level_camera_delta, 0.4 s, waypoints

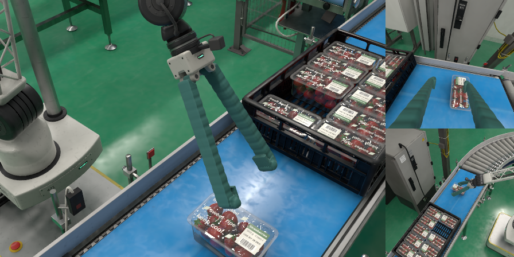R 111 693 580, 42 79 -44, -62 -10 -78, 124. Camera 856, -1 68 73, 100 1 0

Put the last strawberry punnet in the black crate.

R466514436503500496499
